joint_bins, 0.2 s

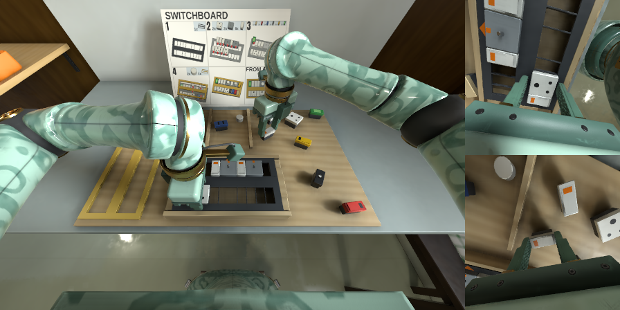R joints 98 26 -78 90 124 -122 -108, 569 -113 844, 0 0 -100, 54 -84 0, 44. L joints 93 26 -76 135 135 -132 -115, 355 78 853, 0 0 -100, -100 0 0, 54. Torso joints 177. Base. Head 0 54. Camera 215 0 1198, 58 0 -81, 0 -100 0

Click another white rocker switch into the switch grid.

128 128 128 128 128 128 128 81 134 132 130 125 133 131 132 125 128 128 128 128 128 128
